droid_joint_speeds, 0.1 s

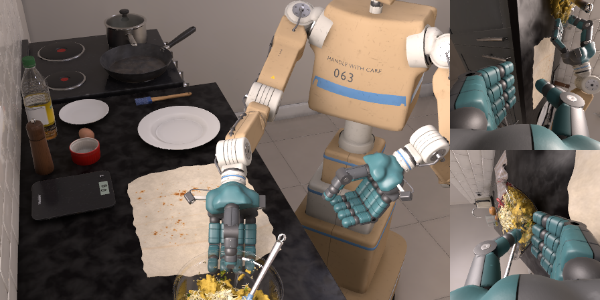R joints 68 6 39 30 -42 161, 912 -32 81, 78 39 -49, -44 -21 -87, 22, tips 0 -21 180, 43 27 184, 14 27 184, -14 27 184, -43 27 184. L joints 26 21 116 54 -83 161, 595 112 72, 53 -63 -56, 37 -42 83, 45, tips 0 37 180, 43 -34 183, 14 -34 183, -14 -34 183, -43 -34 183. Torso joints 456. Camera 1681 374 981, -72 -40 -57, -48 88 0

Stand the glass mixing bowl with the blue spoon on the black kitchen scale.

[0.00, 0.00, 0.00, 0.00, 0.00, 0.00, 0.89, 0.000, 0.012, 0.000, 0.000, 0.024, 0.001, 0.000, 0.000, 0.000, 0.000, 0.000, 0.000, 0.000, 0.024, 0.001, 0.00, 0.00, 0.00, 0.00, 0.00, 0.00, 0.70, 0.000, 0.000, 0.000, 0.000, 0.000, 0.000, 0.000, 0.000, 0.000, 0.000, 0.000, 0.000, 0.000, 0.000, 0.000, 0.000]
